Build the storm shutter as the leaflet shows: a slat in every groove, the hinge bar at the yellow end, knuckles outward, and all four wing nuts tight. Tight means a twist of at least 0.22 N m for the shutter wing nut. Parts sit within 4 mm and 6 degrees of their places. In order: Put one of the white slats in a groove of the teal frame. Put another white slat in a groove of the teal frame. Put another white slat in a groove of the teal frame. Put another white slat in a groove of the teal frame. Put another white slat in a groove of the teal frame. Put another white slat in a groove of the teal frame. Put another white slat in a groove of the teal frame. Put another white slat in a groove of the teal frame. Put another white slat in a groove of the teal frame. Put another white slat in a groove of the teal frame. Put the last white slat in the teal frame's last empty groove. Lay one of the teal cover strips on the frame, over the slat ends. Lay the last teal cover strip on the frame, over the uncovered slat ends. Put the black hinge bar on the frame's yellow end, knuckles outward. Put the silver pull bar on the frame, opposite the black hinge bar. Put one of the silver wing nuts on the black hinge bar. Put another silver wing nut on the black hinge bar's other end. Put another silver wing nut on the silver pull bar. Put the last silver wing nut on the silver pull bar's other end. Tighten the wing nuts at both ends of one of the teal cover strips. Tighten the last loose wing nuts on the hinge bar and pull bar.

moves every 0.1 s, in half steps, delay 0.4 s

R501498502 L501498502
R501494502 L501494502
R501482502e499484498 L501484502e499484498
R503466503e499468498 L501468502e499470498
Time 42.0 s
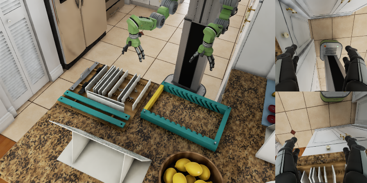C546 R500749576500600500584501446126t518426647i518574647m482574647r482426647e542714635 L617750558500600500416500554126t518574647i518426647m482426647r482574647e653714620

R503452503e499456498 L503452501e499458496
R503446503e499450498 L503446503e499456496
R501448502e499450498 L501450502e499456496
R501454502e499454498 L501454502e499454498
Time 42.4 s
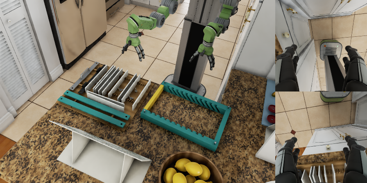C546 R500746576500600500584501446126t518426647i518574647m482574647r482426647e542711635 L617746558500600500416500554126t518574647i518426647m482426647r482574647e653710620

R501454502e499456498 L501454502e499454498
R501454502e499456498 L501454502e499456498
R501454502e499456498 L501456502e499456498
R503460503e499460498 L503462501e500458500
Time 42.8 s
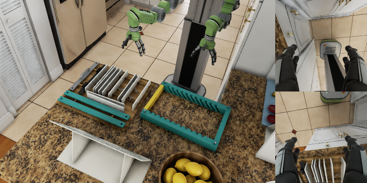C546 R500736576499600500584501446126t518426647i518574647m482574647r482426647e542702635 L617737558500600500416500554126t518574647i518426647m482426647r482574647e653703620

R503470501e500470500 L503472501e500468500
L503486501
R501496502e499498498 L501496502e500496500
Le499498498
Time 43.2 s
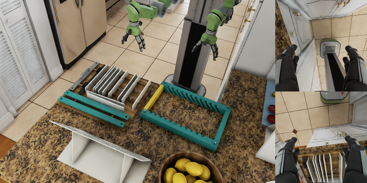C546 R500726576500600500584501446126t518426647i518574647m482574647r482426647e542693635 L617727558500600500416500554126t518574647i518426647m482426647r482574647e653693620

hold
hold
R504504511t500503500i500498500m500498500r500502500 L495498498500488500500t500497500i500503500m500503500r500497500
R505510520500502500500t500508500i500492500m500492500r500508500 L484500491500472500500t500492500i500509500m500509500r500491500
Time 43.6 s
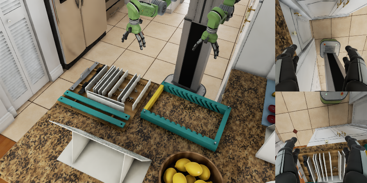C546 R500724576500600500584501446126t518426647i518574647m482574647r482426647e542689635 L617725558500600500416500554126t518574647i518426647m482426647r482574647e653688620

R505518528t500512500i500488500m500488500r500512500 L471502483500450500500t500488500i500512500m500512500r500488500
R505522532500504500500t500510500i500489500m500489500r500511500e511514526 L460504476500432500500t500490500i500511500m500511500r500489500
R505522532t500507500i500489500m500489500r500510500e514510527 L453502470498418501500t500492500i500511500m500511500r500489500
R506520530500502500500t500505500i500489500m500489500r500511500e513508525 L450500465498412501500t500494500i500511500m500511500r500489500
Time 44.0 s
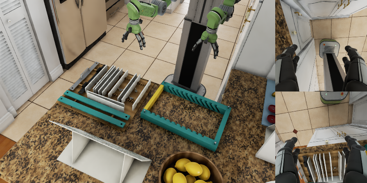C546 R501725578500600500584501446124t518430647i518570647m482570647r482430647e543690637 L615725557500600500411500545124t518570647i518430647m482430647r482570647e652689619

R507514525500502500500t500505500i500489500m500489500r500511500e511504519 L450502465499408503500t500495500i500511500m500511500r500489500
R506506517t500506500i500489500m500489500r500511500e507498514 L452502466499408503500t500494500i500511500m500511500r500489500
R503502509t500507500i500489500m500489500r500511500 L455502469499414503500t500493500i500511500m500511500r500489500e467500461
Rt500508500i500489500m500489500r500511500 L459500472498422501500t500492500i500511500m500511500r500489500e469492466
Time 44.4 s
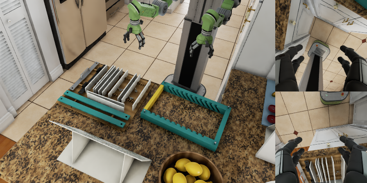C546 R502730583499600500583501444100t518441647i518557647m482557647r482443647e545693641 L607726551501600500400501497099t518558647i518443647m482443647r482557647e647690612

Rt500509500i500489500m500489500r500511500 L467500478498436501500t500491500i500512500m500512500r500488500e476492474
Rt500509500i500488500m500488500r500512500 L473500484499448503500t500491500i500512500m500512500r500488500e481492481
Rt500509500i500488500m500488500r500512500 L473502497499450503500t500491500i500512500m500512500r500488500e483494489
Rt500509500i500488500m500488500r500512500 L468502507498446501500t500490500i500513500m500513500r500487500e483494493
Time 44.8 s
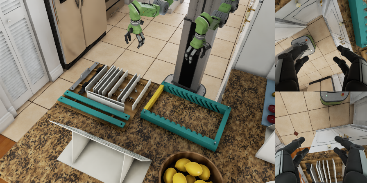C546 R502731586499600500583501444078t518449647i518543647m482543647r482457647e547693645 L596726543500600501423501437077t518550647i518457647m482457647r482543647e640690603

Rt500512499i500494499m500494499r500506499 L464502512498442501500t500488500i500513500m500513500r500487500e482494496
Rt500512499i500496499m500496499r500505499e499500496 L467504516498442501500t500488500i500507500m500507500r500493500e485492501
Rt500503499i500497499m500497499 L483504523501442502500t500487500i500506500m500506500r500494500e494500506
Rt500507498i500485496m500485496r500516496e497502497 L500504532501438502500t500487500e508504518
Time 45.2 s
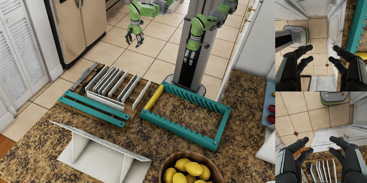C546 R502731586499600500582501443052t518461647i518529647m482529647r482471647e547693645 L589727540500600501455501411051t518539647i518471647m482471647r482529647e635688599

Rt500502500i500499500m500499500r500501500e497504497 L513504544500428500500t500492497i500514495m500514495r500486495e519506531
Rt500503501i500503501m500503501r500497501e497504497 L519504555500418500500t500498500i500502500m500502500r500498500e526506540
Rt500502501 L523502560500414500500t500499500e529512541
Rt500507498i500490497m500490497r500510497 L520500559500418500500t500499501i500495502m500495502r500505502e525516536
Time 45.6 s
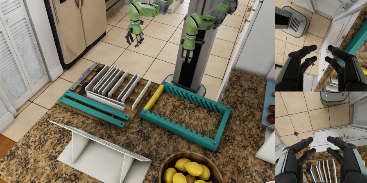C546 R502732586500600500582501443035t518471646i518523646m482523646r482477646e547693645 L584728544500600500498500400025t518523647i518482647m482482647r482518647e633687599

Rt500501500i500501500m500501500r500499500 L517502549502428499500e521516529
Rt500500501 L513502538502442499500e515508520
L509502525502460499500e512500515
Ri500503501m500503501 L505502515502476499500e507500508
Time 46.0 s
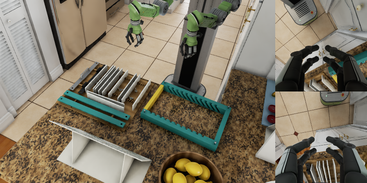C546 R502731586500600500583501444030t518476646i518522646m482522646r482478646e547694645 L587729555499600499554500416016t518517646i518486647m482486647r482514647e638689608

L503502509502488499500e503500503
Le500500500
hold
hold
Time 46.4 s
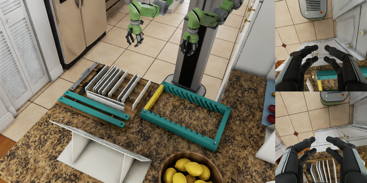C546 R502731586500600500583501443029t518477647i518522646m482522646r482478646e547694644 L590729562500600499582500443016t518516647i518484647m482484647r482516647e643692614

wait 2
R503498503 L503498503
hold
R503496503
L503498501
R503498501
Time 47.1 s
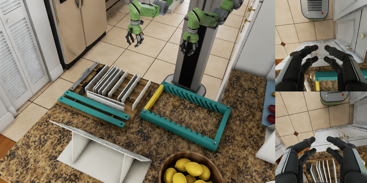C546 R502731586500600500582501443029t518477647i518523647m482523647r482478646e547694644 L590730563500600500584500445016t518516647i518484647m482484647r482516647e643692614

hold
B504498501
B510495502
B517491503
L495502498500500500500 B524488504
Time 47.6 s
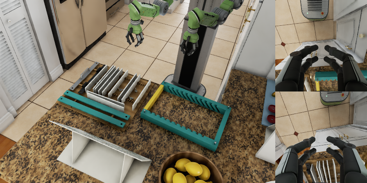C546 R502731586499600500582501443029t518477647i518523647m482523647r482478646e547694645 L590730563500600500584500445016t518516647i518484647m482484647r482516647e643691614

B531485506
B537482507
B542479508
B547477509
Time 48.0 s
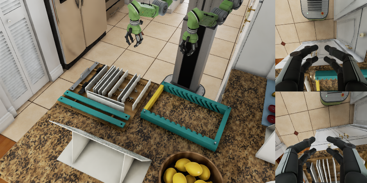C546 R500731584499600500583501444029t518477647i518523647m482523647r482478646e543694642 L588729561499600500584500446016t518516647i518484647m482484647r482516647e639691612

B550476510
B552475510
B554474510
B556473510
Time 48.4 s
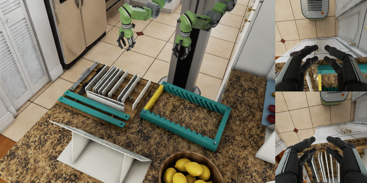C546 R487731572499600500584501446029t518477647i518523647m482523647r482478646e529694631 L575730551499600500585500447016t518516647i518484647m482484647r482516647e626692603

B555473511
B553474510
B551475510
B548476509
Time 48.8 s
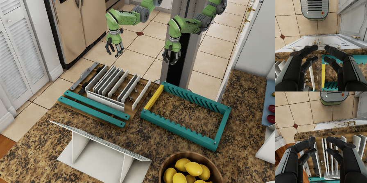C546 R468731555499600500585501448029t518477647i518523647m482523647r482478646e509694615 L557730536500600500587500450016t518516647i518484647m482484647r482516647e607692590

B543478508
B538481507
B533484507
B527487506
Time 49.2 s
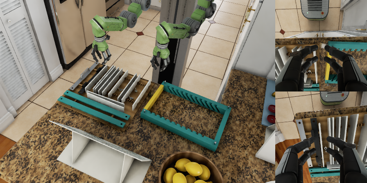C546 R450731536500600500587500451029t518477647i518523647m482523647r482478646e489694598 L539730520500600500588500453016t518516647i518484647m482484647r482516647e588692576

B521490504
B514493502
hold
hold
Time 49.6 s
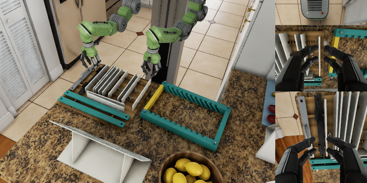C546 R436731522500600500588500453029t518477647i518523647m482523647r482478646e475694585 L526730509500600500589500455016t518516647i518484647m482484647r482516647e574691565

hold
hold
hold
hold
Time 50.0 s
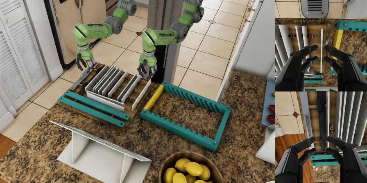C546 R432732516500600500589500454029t518477647i518523647m482523647r482478646e470694580 L521730504500600500590500455016t518516647i518484647m482484647r482516647e569691561

hold
hold
hold
hold
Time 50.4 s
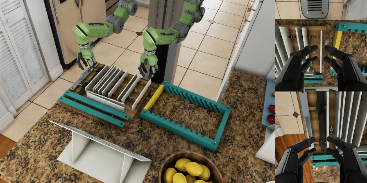C546 R433731518499600500589501454029t518477647i518523647m482523647r482478646e470694580 L523729505499600500590500455016t518516647i518484647m482484647r482516647e569692561

E499506
E495527
E490557
E485584
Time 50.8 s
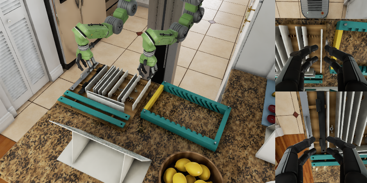C546 R432731517500600500589501454029t518477647i518523647m482523647r482478646e470694580 L522730504500600500590500455016t518516647i518484647m482484647r482516647e569692561

E484596
E486585
E490556
hold
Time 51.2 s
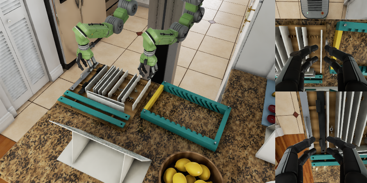C546 R432731517499600500589501454029t518477647i518523647m482523647r482478646e470694580 L522730504500600500590500455016t518516647i518484647m482484647r482516647e569692561

hold
hold
hold
hold
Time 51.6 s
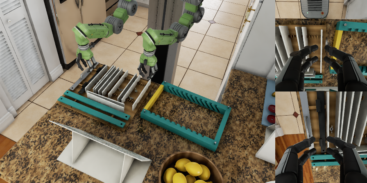C546 R432731517499600500589501454029t518477647i518523647m482523647r482478646e470694580 L522730504500600500590500455016t518516647i518484647m482484647r482516647e569692561

hold
L503510501
L504524501e503510501
L504536499e503512503
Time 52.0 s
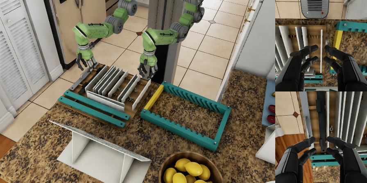C546 R432731517499600500589501454029t518477647i518523647m482523647r482478646e469694580 L522730504500600500590500455016t518516647i518484647m482484647r482516647e569692561

L504546499
L504548499
L504544501
L503534501
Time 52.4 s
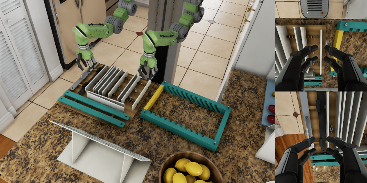C546 R432731517499600500589501454029t518477647i518523647m482523647r482478646e470694580 L522734504500600500589500455016t518516647i518484647m482484647r482516647e569693562

L503522501
L503512501
hold
hold
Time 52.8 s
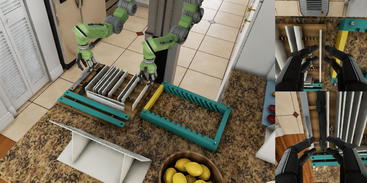C546 R432731517499600500589501453029t518477647i518523647m482523647r482478646e469694580 L523743504500600500590500455016t518516647i518484647m482484647r482516647e570698562

hold
L496504495500498500500
L493512490
L494520494500498500500
L497524499
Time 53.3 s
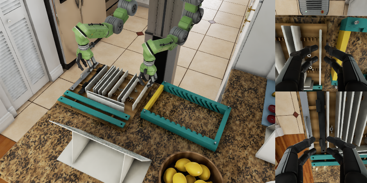C546 R432731517499600500589501454029t518477647i518523647m482523647r482478646e470694580 L523746503500600500590500455016t518516647i518484647m482484647r482516647e570700563

L501522502
L503516501
hold
L501500502
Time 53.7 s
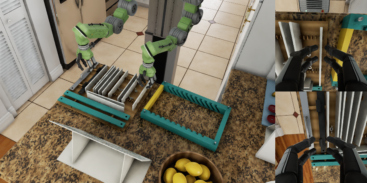C546 R432731517499600500589501454029t518477647i518523647m482523647r482478646e470694580 L521748502500600500590500457016t518516647i518484647m482484647r482516647e569701561

hold
Lt500495500i500506500m500506500r500494500
hold
Lt500495500i500506500m500506500r500494500
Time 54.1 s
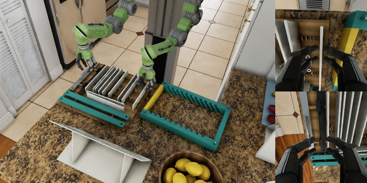C546 R432731517499600500589501454029t518477647i518523647m482523647r482478646e470694580 L521752502500600500590500457016t518516647i518484647m482484647r482516647e569702561

Lt500495500i500506500m500506500r500494500
Lt500495500i500506500m500503500r500499500
Lt500497498i500506497m500506497r500494497
Lt500493496i500513493m500513493r500486493
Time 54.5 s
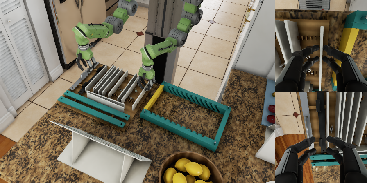C546 R432731517499600500589501454029t518477647i518523647m482523647r482478646e469694580 L521752502500600500590500457006t518511647i518489647m482489647r482511647e569702561

Lt500487493i500519489m500520489r500479489
L503494501i500519490
L501484504
L501470504
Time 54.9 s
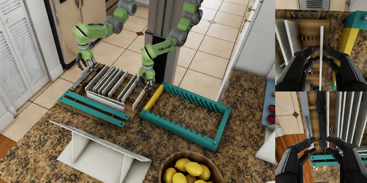C546 R432731517499600500589501454029t518477647i518523647m482523647r482478646e470694580 L521752502500600500590500457003t518510647i518491647m482491647r482510647e569702561

L501456502
L500452500
L498456501
L501464502
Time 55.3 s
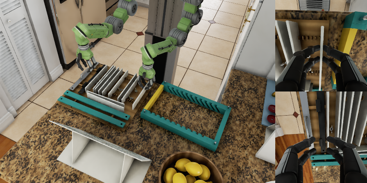C546 R432731517499600500589501454029t518477647i518523647m482523647r482478646e469694580 L521750502500600500590500457002t518509646i518492646m482492646r482509646e569702561

L501474502
L503486501
hold
hold
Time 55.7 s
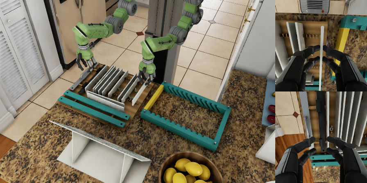C546 R432731517499600500589501454029t518477647i518523647m482523647r482478646e470694580 L521740502500600500590500457002t518509646i518492646m482492646r482509646e568698560

L501498504
hold
L503490501
L506480500499500498500
L517476495495500491500
L533480485491502484500
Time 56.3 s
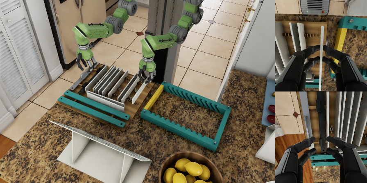C546 R432731517499600500589501454029t518477647i518523647m482523647r482478646e470694580 L521738502500600500590500457002t518509646i518492646m482492646r482509646e568696560

L553488475484504476500
L572498469478504465500
L587504464474504456500
L599504461470506451500
